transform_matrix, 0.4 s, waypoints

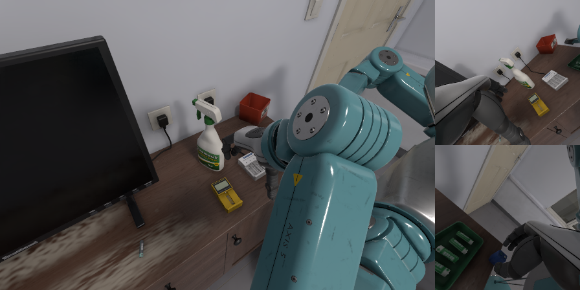R 381 -31 64, 0 0 -100, -5 -100 0, 39, tips 15 20 124, 21 74 125, 4 74 125. L 353 351 291, 0 0 -100, -100 0 0, 96, tips 15 12 123, 21 -106 124, 4 -106 125. Camera 200 532 610, 57 -39 -73, -56 -83 0
right matrix: 0.999 -0.048 0.001 0.381 -0.048 -0.999 0.001 -0.031 0.001 -0.001 -1.000 0.064; gripper: 0.039; thumb: 0.015 0.020 0.124; index: 0.021 0.074 0.125; middle: 0.004 0.074 0.125
left matrix: 0.001 -1.000 0.000 0.353 -1.000 -0.001 0.000 0.351 0.000 0.000 -1.000 0.291; gripper: 0.096; thumb: 0.015 0.012 0.123; index: 0.021 -0.106 0.124; middle: 0.004 -0.106 0.125

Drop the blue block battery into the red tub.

right matrix: 0.999 -0.048 0.001 0.380 -0.048 -0.999 0.001 -0.032 0.001 -0.001 -1.000 0.042; gripper: 0.040; thumb: 0.015 0.019 0.124; middle: 0.004 0.074 0.124
left matrix: 0.001 -1.000 0.000 0.354 -1.000 -0.001 0.000 0.350 0.000 0.000 -1.000 0.291
